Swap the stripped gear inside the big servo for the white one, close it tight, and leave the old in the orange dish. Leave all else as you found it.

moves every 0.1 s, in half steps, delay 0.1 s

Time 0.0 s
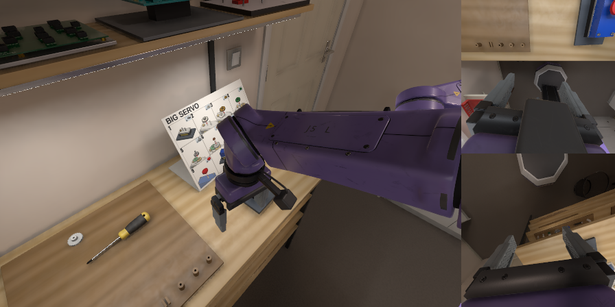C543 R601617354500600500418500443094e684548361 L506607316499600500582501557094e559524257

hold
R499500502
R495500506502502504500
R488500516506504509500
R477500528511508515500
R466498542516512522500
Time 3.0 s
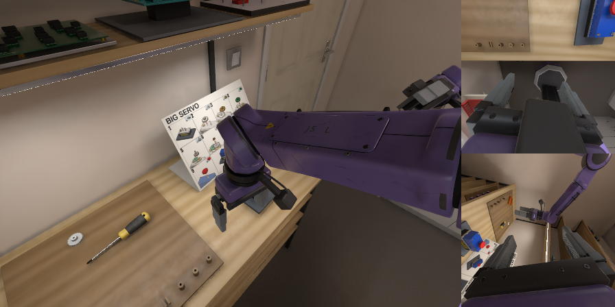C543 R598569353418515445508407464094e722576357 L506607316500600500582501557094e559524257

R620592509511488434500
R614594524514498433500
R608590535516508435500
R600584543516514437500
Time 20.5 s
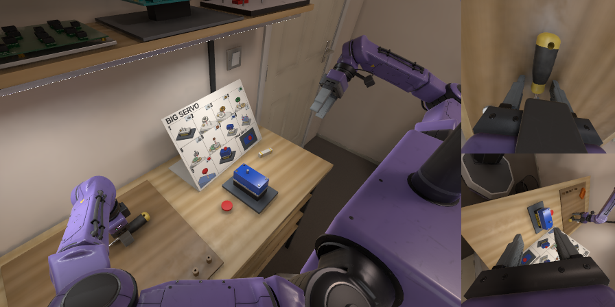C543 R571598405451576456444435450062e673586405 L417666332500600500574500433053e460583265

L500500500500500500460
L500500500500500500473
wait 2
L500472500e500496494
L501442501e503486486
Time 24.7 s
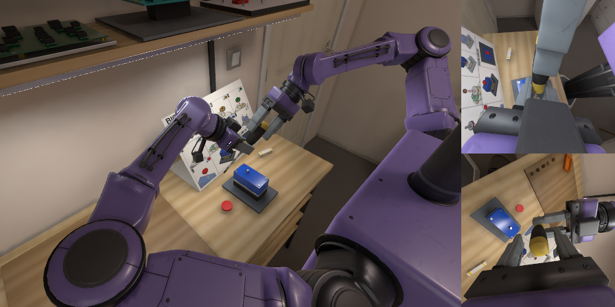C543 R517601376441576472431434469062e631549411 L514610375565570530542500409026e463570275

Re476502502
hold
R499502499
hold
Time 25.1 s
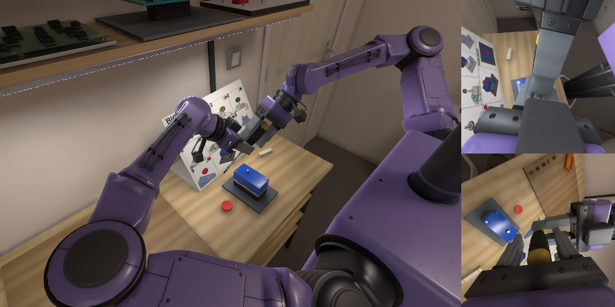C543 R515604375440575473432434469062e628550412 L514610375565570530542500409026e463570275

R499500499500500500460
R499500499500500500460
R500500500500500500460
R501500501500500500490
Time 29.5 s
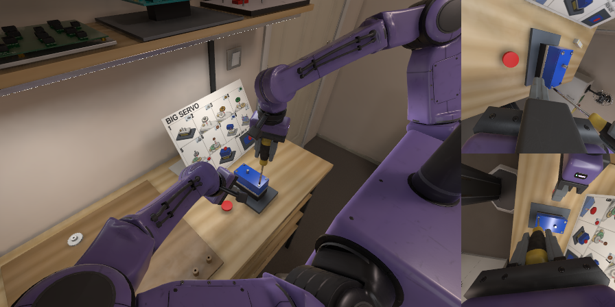C543 R525610366500600500407500536030e603527380 L506647361542578546552437558000e465565263

L519552518
hold
hold
hold
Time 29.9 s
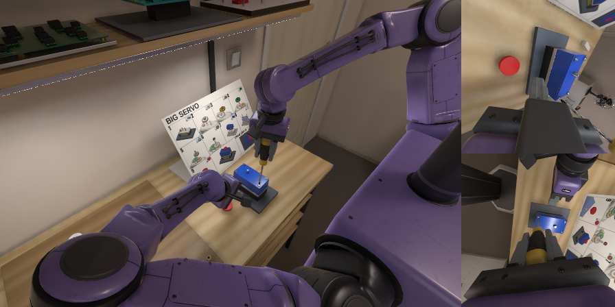C543 R525610366500600500407500536030e603527380 L508653363542578547552437558000e464566269

hold
hold
L510516513
L522532524
L528544532
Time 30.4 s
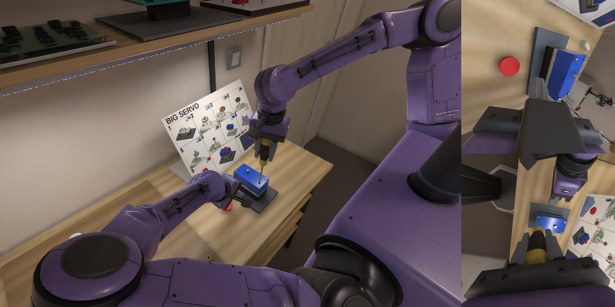C543 R525610366500600500407500536030e603527380 L509654364542578547552437558000e464566272

L528544532
L520538525
L513532512
L506526506
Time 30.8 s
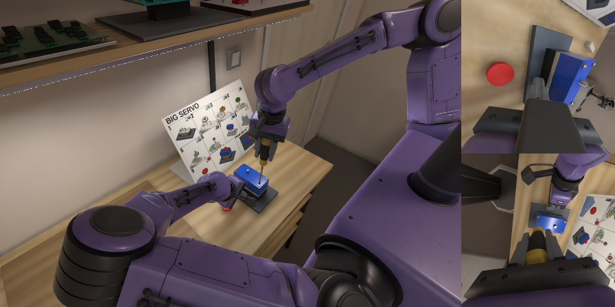C543 R525611366500600500407500536030e603527380 L513661369542578546552437558000e465567281

L503522500
L500516500
hold
L500508500
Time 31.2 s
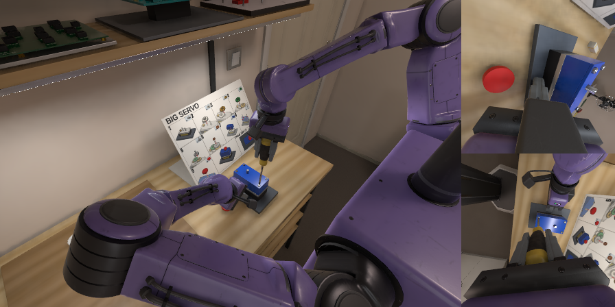C543 R525610366500600500407500536030e603527380 L513663369542577547552437557000e465568282

hold
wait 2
R499500501
R499508501
R499518501
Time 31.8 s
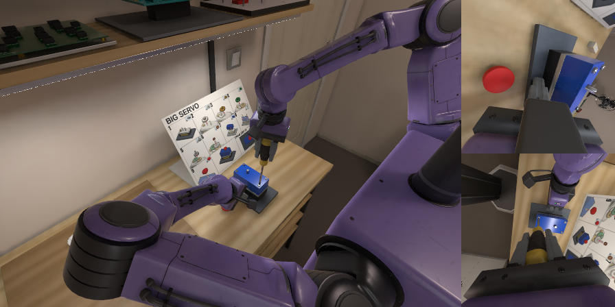C543 R525611366500600500407500536030e603527380 L513663369542577547552437557000e465569282

R500518503
hold
hold
R499508501499500499500
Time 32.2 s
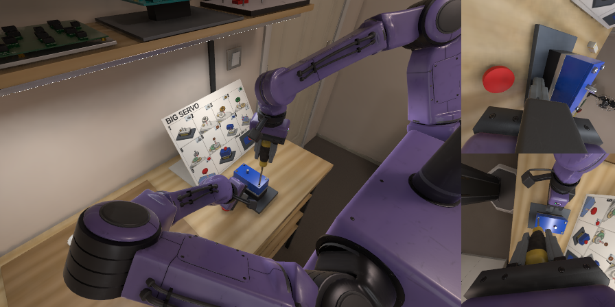C543 R525612366499600501407499536030e603527380 L513663369542577547552437557000e465569282

hold
hold
R500508503499454499500e496516533
R500508503499408499500e497530558
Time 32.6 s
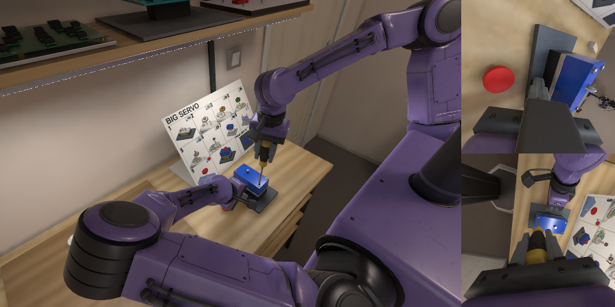C543 R525612366500600501406500533030e602527380 L513663369542577547552437557000e465569282

R499508504499370499500e495546578
R500508506499354499500e493554582
R499508504499348499500e492560584
R499508504497344500500e492564578
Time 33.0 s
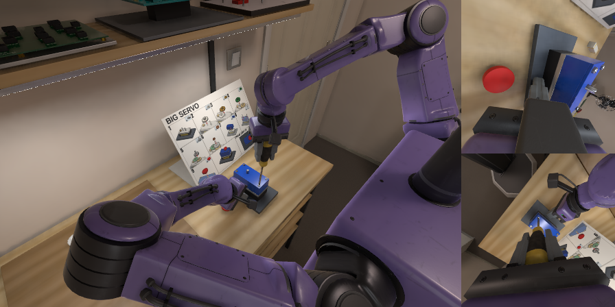C543 R525612366500600501407500463030e602534391 L513663369542577547552437557000e465569282

R499508504499344499500e489566572
R499508504497344497500e486570567
R497506503499344499500e486570561
R497506503499344499500
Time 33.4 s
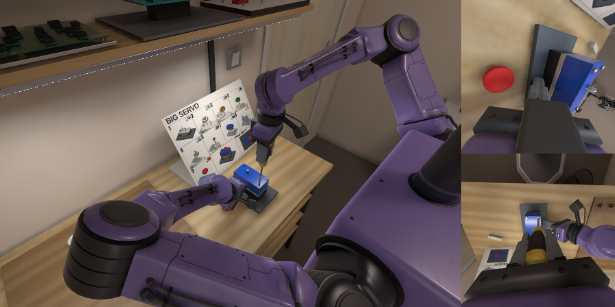C543 R525612366500600501464501407030e600544402 L513663369542577547552437557000e465568282

R497506503499344499500e483572550
R497506503499344499500
R497506503499344499500e483576541
R497506503499346499500
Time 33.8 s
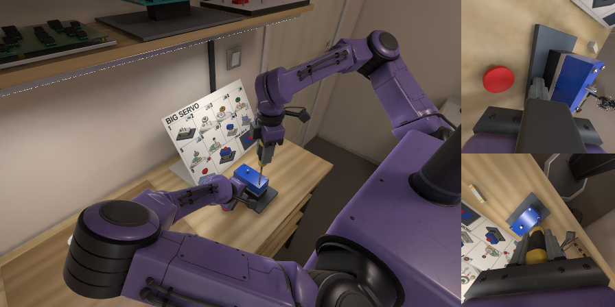C543 R525612367500600501544501410030e597554408 L513663369542577547552437557000e465568282

R499506501499346499500e480580533
R499506501499352499500
R499506501497390500500
R499506501497434500500
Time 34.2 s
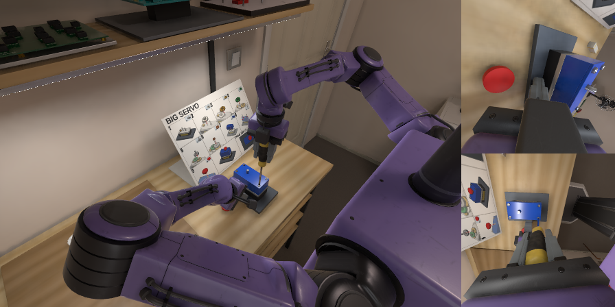C543 R524612367500600501594500466030e594564412 L513663369542577547552437557000e465568282

hold
hold
hold
hold
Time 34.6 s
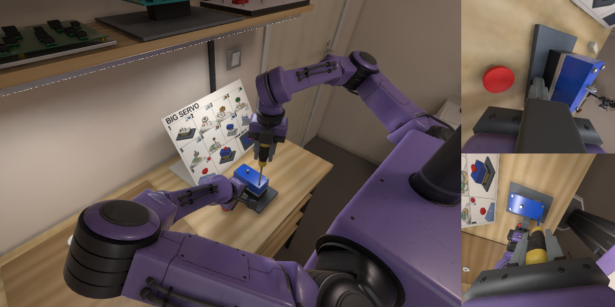C543 R525612367500600501598500478030e594566413 L513663369542577547552437557000e465568282

R499496501
R499486501499508499500
R499484501499546499500e507472490
R500486500500590500500e512454484
R500492500500626500500e518440478
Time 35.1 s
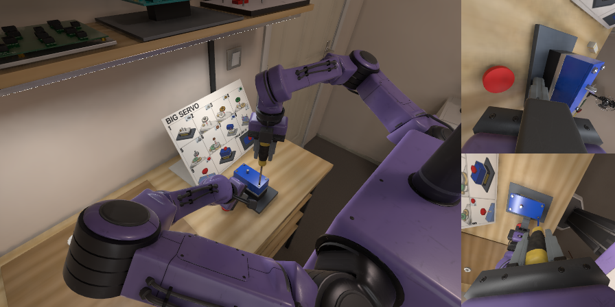C543 R524610367500600500595500468030e595563412 L513663369542577547552437557000e465568282

R500496500500644500500e521432473
R499498501500652500500
R500500503500654500500e520432464
R500500503500654500500
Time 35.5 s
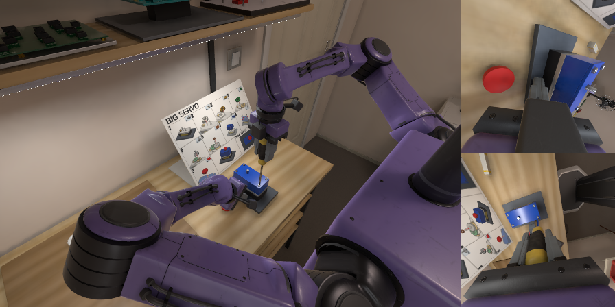C543 R525610366500600500548500412030e598552407 L513663369542577547552437557000e465569282

R500500503500654500500e519436457
R499498501500654500500
R500498500500654500500e516438446
R500498500500654500500
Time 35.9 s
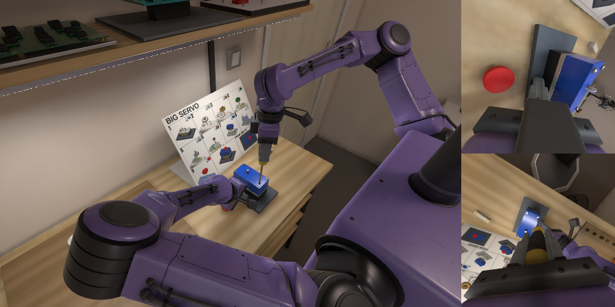C543 R525610366501600500468500405030e600541399 L513663369542577547552437557000e465569282

R500500503501654501500e514442439
R500500503501654501500
R500500503501654501500e510446429
R500500503500654500500
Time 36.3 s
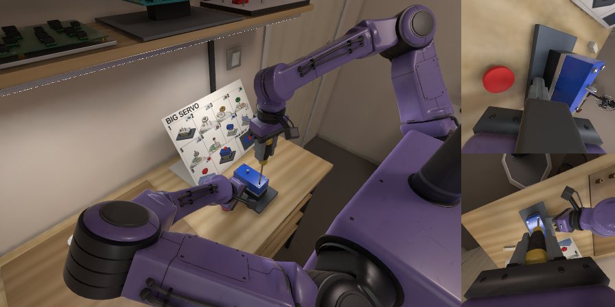C543 R525610366500600500409500459030e602532389 L513663369542577547552437557000e465568282

R500498503500648500500e505456422
R499498501500610500500
R497498503
hold
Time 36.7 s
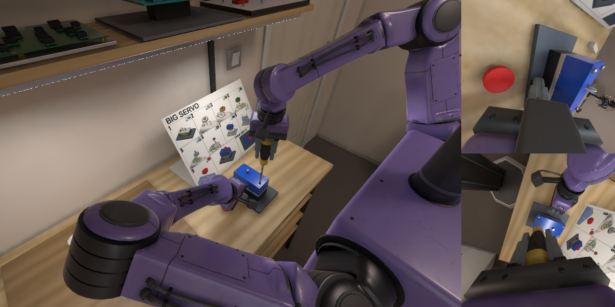C543 R525610366500600500405500530030e603527379 L513663369542577547552436557000e465569282

hold
hold
hold
R500512500
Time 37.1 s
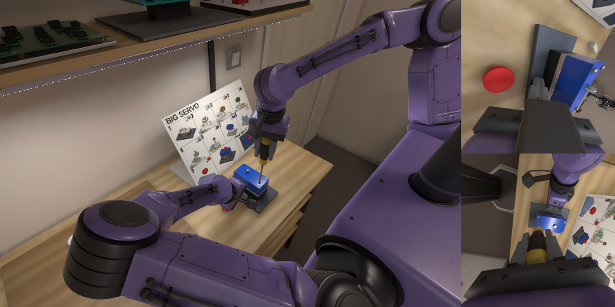C543 R525610366500600500407500536030e603527379 L513663369542577547552437557000e465568282

R500522503500492500500
R500522503500452500500
R500514503500406500500e496530557
R500506503500368500500e498544578
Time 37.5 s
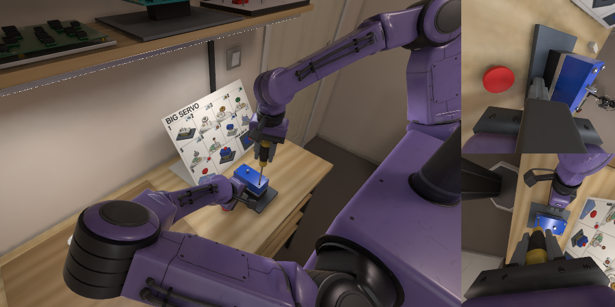C543 R525612366500600501402500518030e602528381 L513663369542577547552437557000e465568282

R500506503499350499500
R499506504499342499500e492562586
R499506504499340499500
R499506504497338500500e489570578
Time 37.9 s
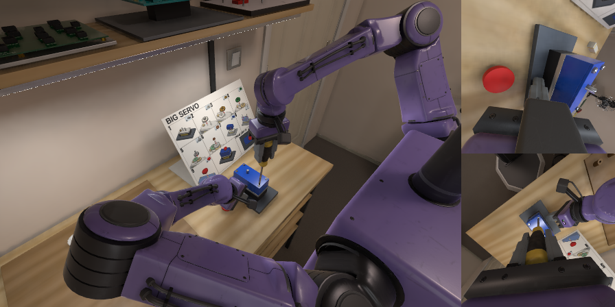C543 R525612366500600501419501442030e601536394 L513663369542577547552437557000e465568282

R499506504496338499500
R497506503499338499500e484574565
R499506501499338499500
R499506501499338499500e481578554
